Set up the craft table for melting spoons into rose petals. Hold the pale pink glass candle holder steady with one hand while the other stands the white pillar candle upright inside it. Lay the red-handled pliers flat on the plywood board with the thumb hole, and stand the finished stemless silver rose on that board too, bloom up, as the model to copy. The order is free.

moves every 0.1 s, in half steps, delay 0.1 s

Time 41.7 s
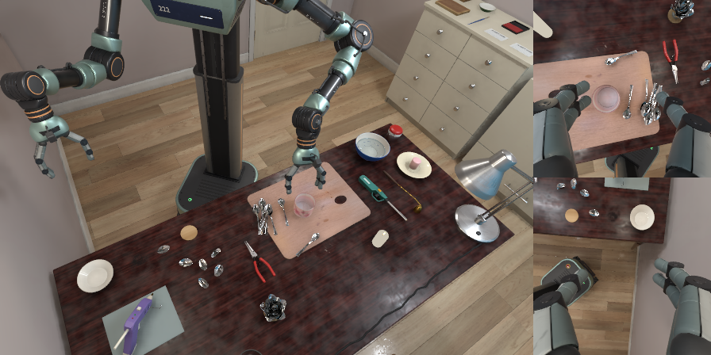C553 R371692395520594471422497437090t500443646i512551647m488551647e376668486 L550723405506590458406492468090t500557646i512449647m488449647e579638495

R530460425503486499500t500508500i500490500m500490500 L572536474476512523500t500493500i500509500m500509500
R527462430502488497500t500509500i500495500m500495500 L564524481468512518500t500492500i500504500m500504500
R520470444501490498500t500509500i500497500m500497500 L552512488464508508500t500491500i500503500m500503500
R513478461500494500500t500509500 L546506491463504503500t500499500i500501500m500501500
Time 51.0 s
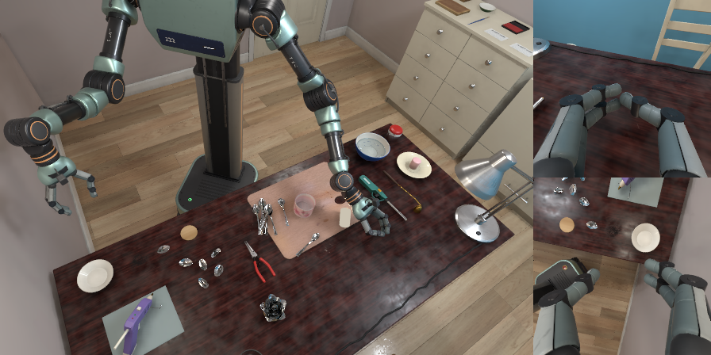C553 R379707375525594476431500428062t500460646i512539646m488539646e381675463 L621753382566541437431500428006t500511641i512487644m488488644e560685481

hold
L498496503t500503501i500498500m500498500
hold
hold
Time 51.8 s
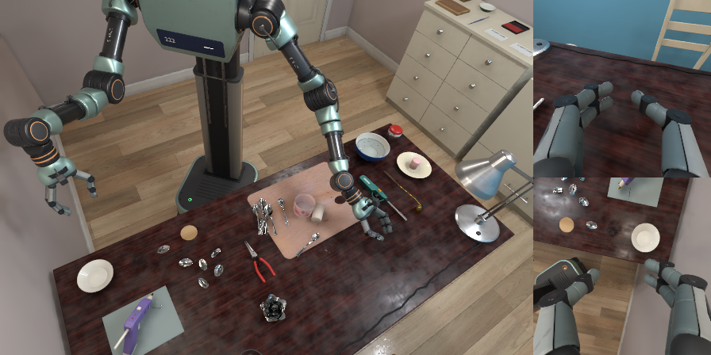C553 R379707374525594476431500428062t500460646i512539646m488539646e381674463 L621753382566541437431500428025t500522645i512479646m488479646e561685482

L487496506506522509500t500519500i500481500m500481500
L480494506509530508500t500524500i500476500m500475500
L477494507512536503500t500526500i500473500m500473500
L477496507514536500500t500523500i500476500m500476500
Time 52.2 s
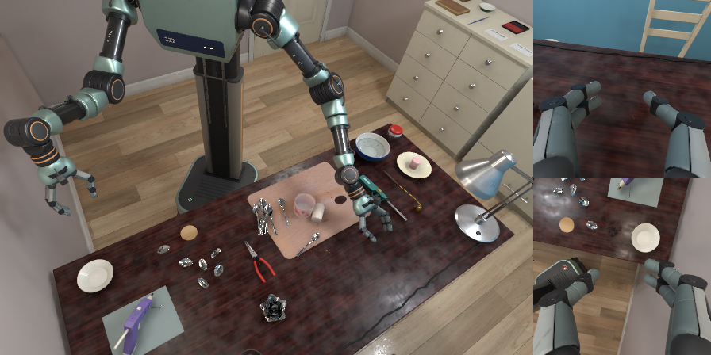C553 R379707375525594476431500428062t500460646i512539646m488539646e381675463 L618753382551548429419500442067t500543646i512459647m488458647e566681486

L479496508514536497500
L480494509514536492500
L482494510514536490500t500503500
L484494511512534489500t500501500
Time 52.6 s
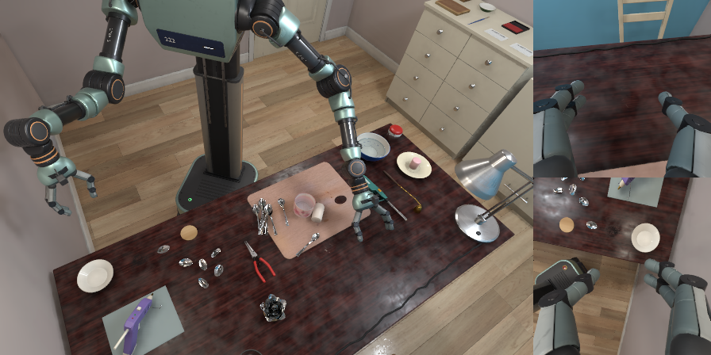C553 R379707374525594476431500428062t500460646i512539646m488539646e381674463 L613753383536553423408507462104t500561646i512440647m488440647e571675490

L484494511510534487500
L484492511511536486500
L485494509511534486500
L485494512510534485500
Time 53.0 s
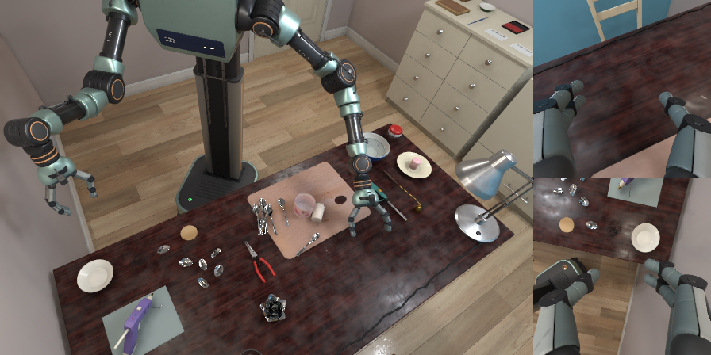C553 R379707374525594476431500428062t500460646i512539646m488539646e381674463 L610752384521557421402518487106t500562646i512439647m488439647e574671491

L487494513508534486500
L486492510507536488500
L486490510508536486500
L485490512508536486500
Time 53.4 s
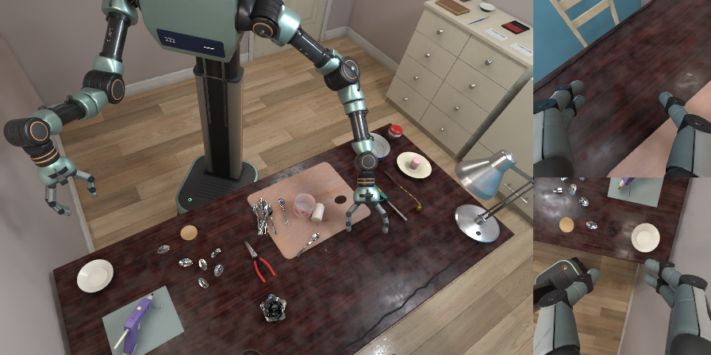C553 R379707374525594476431500428062t500460646i512539646m488539646e381674463 L606751386505562422406529517106t500562646i512439647m488439647e576668490

L483490513506536490500
L483490513508538491500
L483490513509536494500
L480486513509536496500
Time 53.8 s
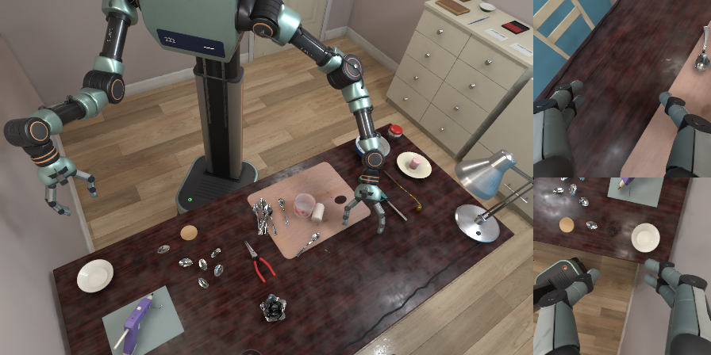C553 R379707374525594476431500428062t500460646i512539646m488539646e381674463 L602750388489567426417535543106t500562646i512439647m488439647e578665489

L478486517513536501500
L477486518517534503500
L473486521521530508500
L472484523525526513500
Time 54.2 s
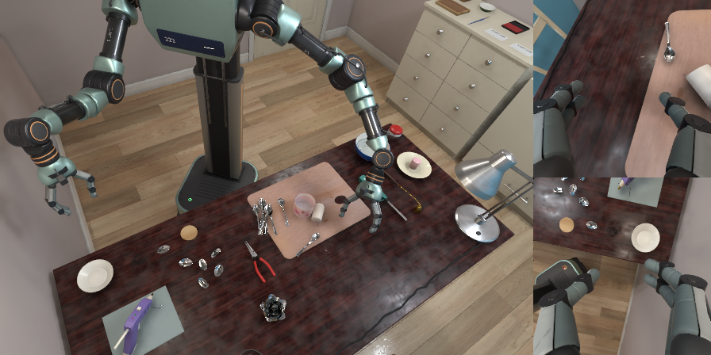C553 R379707374525594476431500428062t500460646i512539646m488539646e381674463 L597748392471573438430528566106t500562646i512439647m488439647e579663486

L471484524528520515500
L470486526533516516500
L467488527535512512500
L464488527535512508500
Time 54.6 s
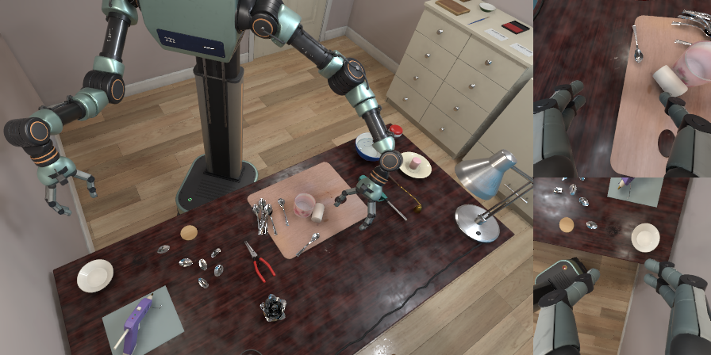C553 R379707374525594476431500428062t500460646i512539646m488539646e381674463 L591746397456580460438505579106t500562646i512439647m488439647e578663480

L460488527533516504500
L461492525529522499500
L463496522520530494500
L467500519512534491500
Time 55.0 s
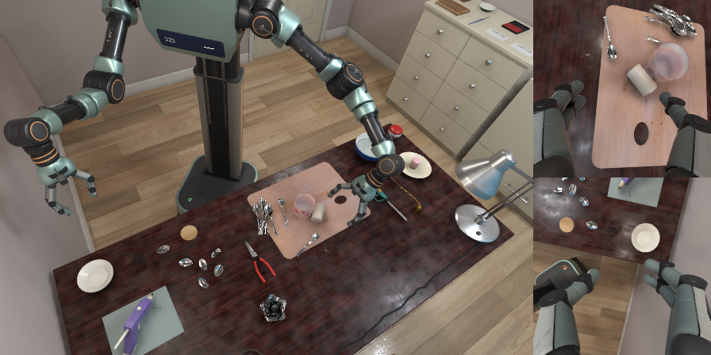C553 R379707374525594476431500428062t500460646i512539646m488539646e381675463 L583745402451586485449486585106t500562646i512439647m488439647e576664476

L471504517505536489500
L474504515499538490500
L477504514494538491500
L478504512493538493500
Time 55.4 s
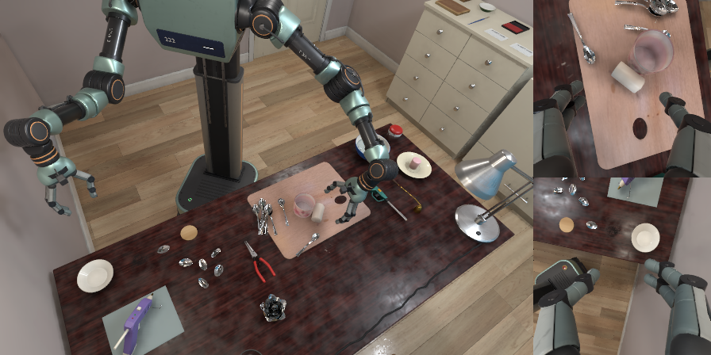C553 R379707374525594476431500428062t500460646i512539646m488539646e381675463 L578746405455589499469486594106t500562646i512439647m488439647e574666474

L480506513493538493500
L481506512493538493500
L480506513492538495500
L481504512492536495500
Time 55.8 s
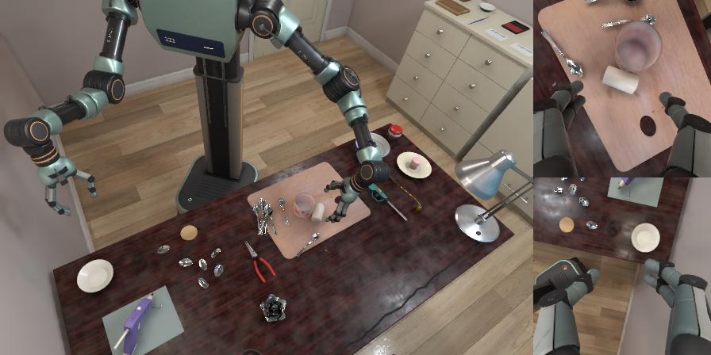C553 R379707374525594476431500428062t500460646i512539646m488539646e381675463 L574749407461592506499493600106t500562646i512439647m488439647e574667475

L483504513490536496500
L484504511490534496500
L488502509492526497500
L491500506495518497500
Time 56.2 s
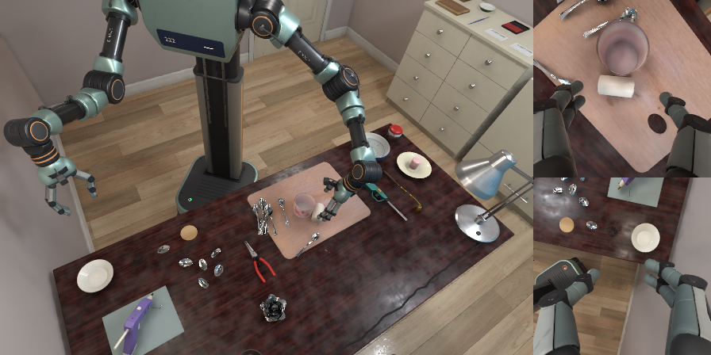C553 R379707374525594476431500428062t500460646i512539646m488539646e381675463 L571750409466594510524499597106t500562646i512439647m488439647e574668477

L494498506498510499500
hold
hold
L499498502
hold
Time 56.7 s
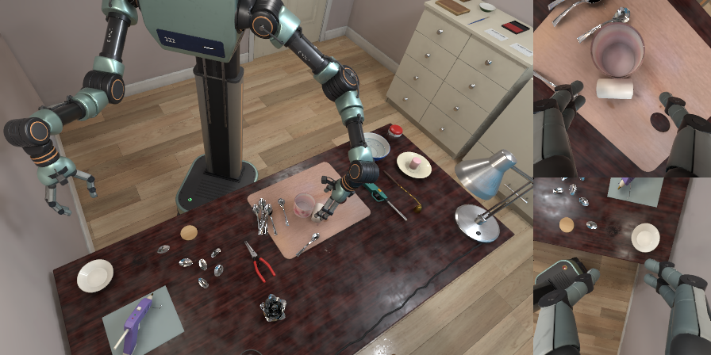C553 R379707374525594476431500428062t500460646i512539646m488539646e381675463 L570750410467594511530500595106t500562646i512439647m488439647e574668477

L498500503
L497516505500496500500
L494534506500494500500
L492544505498494499500
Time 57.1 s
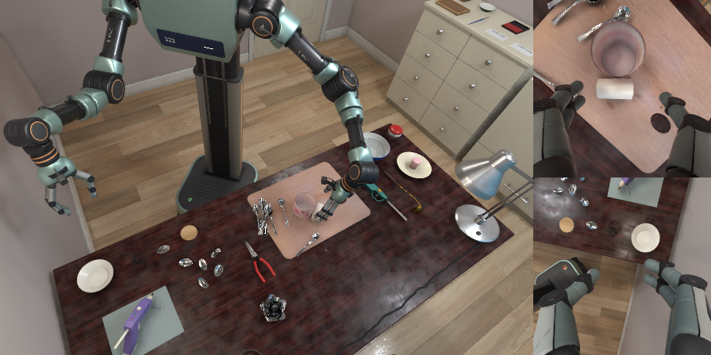C553 R379707374525594476431500428062t500460646i512539646m488539646e381675463 L570752410467594510529500596106t500562646i512439647m488439647e573669477

L495546504498494499500
L498538511
L502526520
L507512530
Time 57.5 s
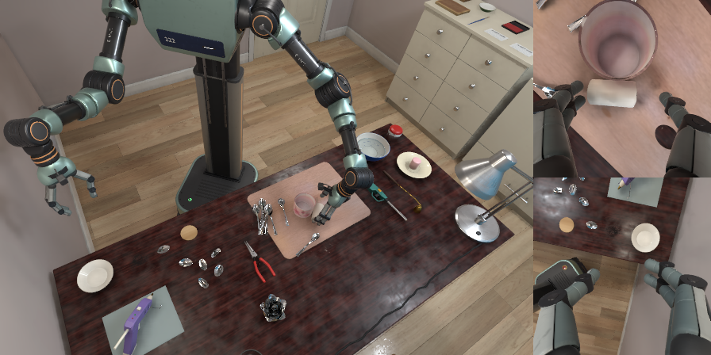C553 R379707374525594476431500428062t500460646i512539646m488539646e381675463 L569761411467594509526500597106t500562646i512439647m488439647e568675477

L510502537
L512496541
L512496541
L511496540
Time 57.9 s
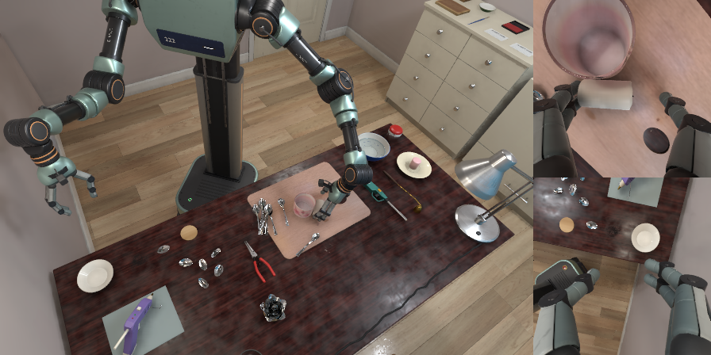C553 R379707375525594476431500428062t500460646i512539646m488539646e381675463 L571763418467594509526500597106t500562646i512439647m488439647e572673482

L508498536
L508498536
L508496536
L506492528
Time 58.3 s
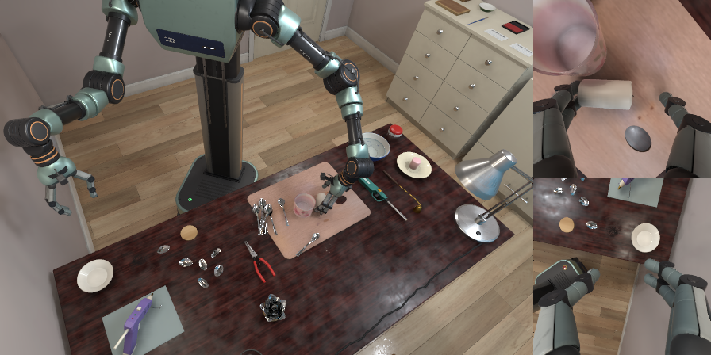C553 R379707374525594476431500428062t500460646i512539646m488539646e381674463 L573764425467594509526500597106t500562646i512439647m488439647e576667487

L504490517
L499492509
hold
hold
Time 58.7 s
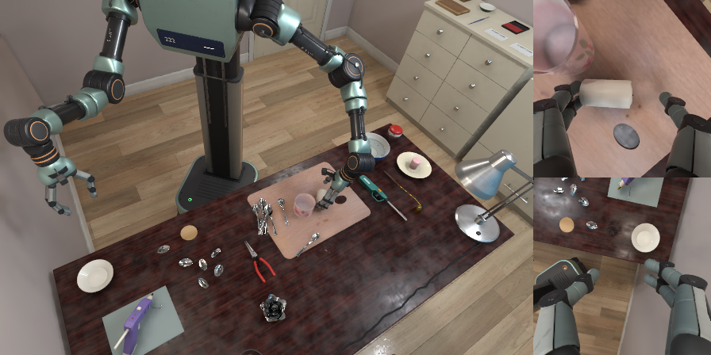C553 R379707375525594476431500428062t500460646i512539646m488539646e381674463 L575763429467594509526500597106t500562646i512439647m488439647e579663489

L499496502
hold
R498488503e499488497 L499486502e498494499
R498472503e499472497 L499470502e498478499
R499454502e499456497 L501454503e499460497
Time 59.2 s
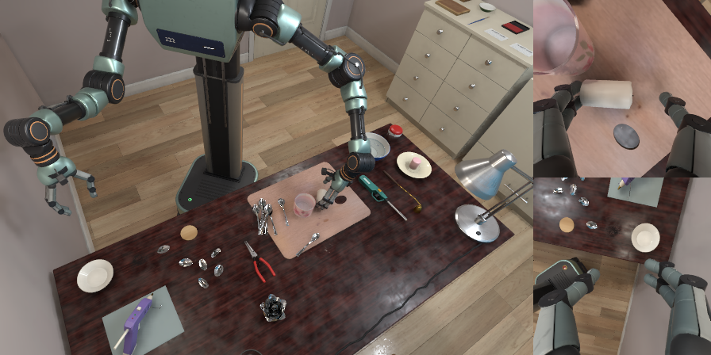C553 R379707375525594476431500428062t500460646i512539646m488539646e381674463 L574762429467594509526500597106t500562646i512439647m488439647e579662489

R498448503e499452497 L500448504e501452498
R498446503e500450496 L498446503e503450499
R498456503e499454497 L498454503e498460499
R499468502e500460500 L498466503e491476499
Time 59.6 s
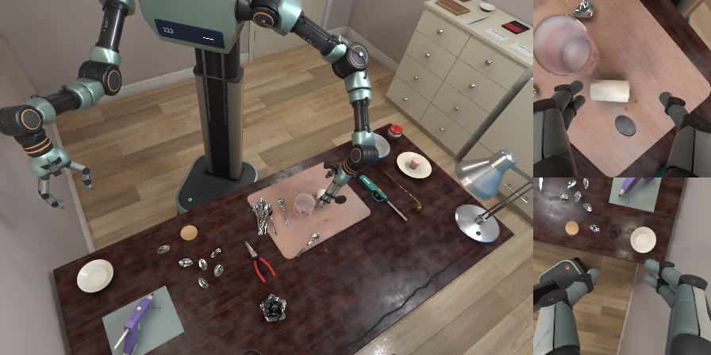C553 R379696375525594476431500428062t500460646i512539646m488539646e381665463 L575752429467594509526500597106t500562646i512439647m488439647e580652489

hold
hold
hold
hold
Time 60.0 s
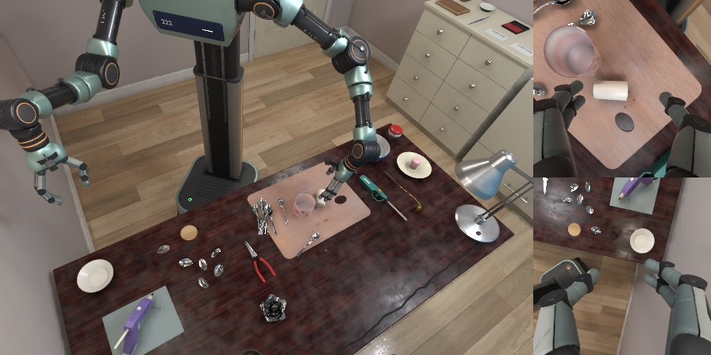C553 R379693374525594476431500428062t500460646i512539646m488539646e381660463 L574748429467594509526500597106t500562646i512439647m488439647e579649489

L499496502
L499496502500502500500t500494500i500504500m500504500
L499496502497508498500t500487500i500511500m500511500
L499498502493514496500i500511500m500511500
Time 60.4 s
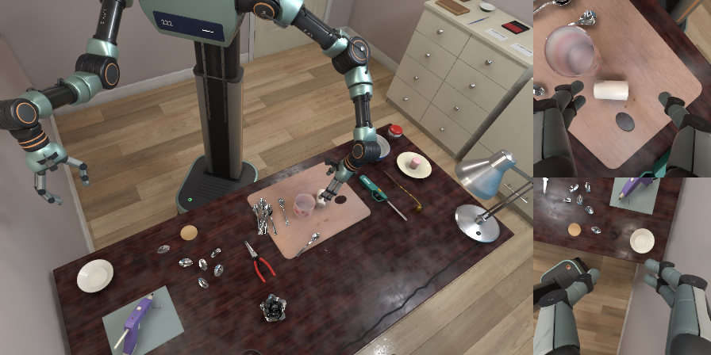C553 R379693374525594476431500428062t500460646i512539646m488539646e381660463 L574748429467594509527500596101t500559646i512441647m488441647e579649489

L497498501490522494500i500511500m500511500
L497498501486530492500t500496500i500512500m500511500
L497498501485534490500t500497500i500512500m500512500
L499498502485534490500t500495500i500505500m500505500
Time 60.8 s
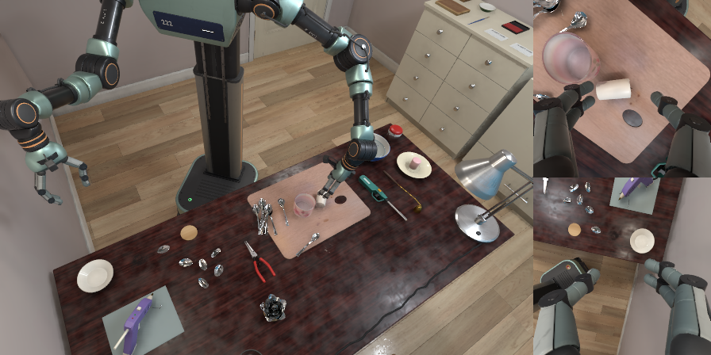C553 R379693374525594476431500428062t500460646i512539646m488539646e381660463 L574748428473596507544506590077t500549646i512455647m488455647e580647489

L497498501484534492500t500493500i500505500m500505500
L497498501485534490500t500496500i500501500m500501500
L497498501485534490500t500497500i500507499m500507499
L497498501485534490500t500497500i500501500m500502500
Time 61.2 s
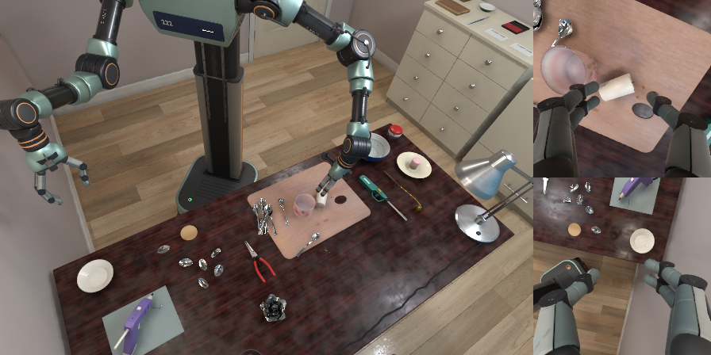C553 R379693374525594476431500428062t500460646i512539646m488539646e381660463 L574749428481598502565512575066t500543646i512461647m488460647e582643490

L499498502484534492500t500493499i500505499m500504499
L498500503484534492500t500485498i500509499m500510499
L496500502485534490500t500499500i500499500m500499500
L497500501485534490500
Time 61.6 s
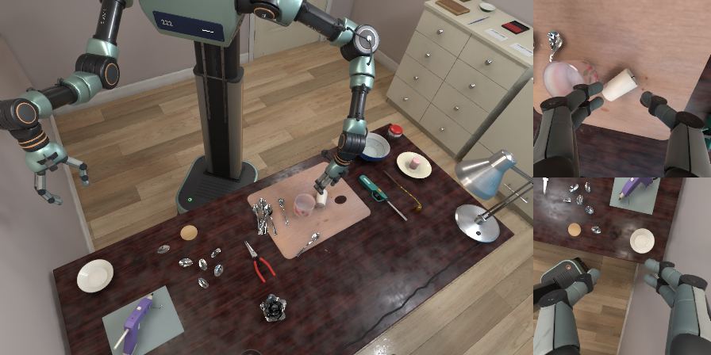C553 R379693374525594476431500428062t500460646i512539646m488539646e381660463 L574749427486599495581515557053t500536645i512466646m488466646e583639491

L497500501485534490500i500494501
L496500502485534490500
L496500502485534490500
L496500502484536492500
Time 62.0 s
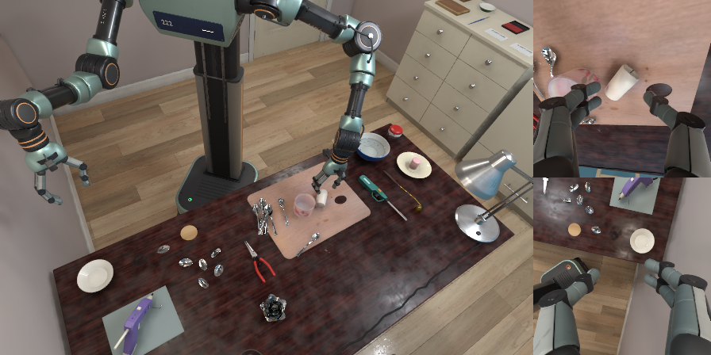C553 R379693374525594476431500428062t500460646i512539646m488539646e381660463 L574750427491599486594513530059t500539646i512463647m488463646e584636492

L496502502484534492500
L496502502485534490500
L494502501485534490500
L494502501485534490500
